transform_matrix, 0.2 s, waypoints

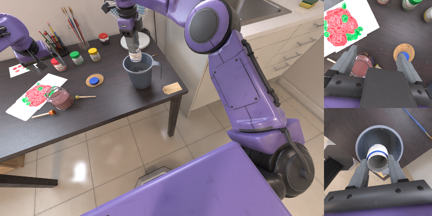R 646 -129 223, -1 0 -100, 82 -57 -1, 44. L 745 243 165, 37 5 -93, 15 -99 0, 92. Camera 113 -28 576, 48 -21 -85, -40 -92 0
right matrix: 0.566 0.824 -0.007 0.646 0.824 -0.566 0.004 -0.129 -0.001 -0.007 -1.000 0.223; gripper: 0.044
left matrix: 0.917 0.154 0.368 0.745 0.144 -0.988 0.055 0.243 0.372 0.003 -0.928 0.165; gripper: 0.092

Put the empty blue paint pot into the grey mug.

right matrix: 0.566 0.824 -0.003 0.648 0.824 -0.566 0.002 -0.134 0.000 -0.004 -1.000 0.218; gripper: 0.034
left matrix: 0.917 0.154 0.368 0.744 0.144 -0.988 0.054 0.243 0.372 0.003 -0.928 0.165
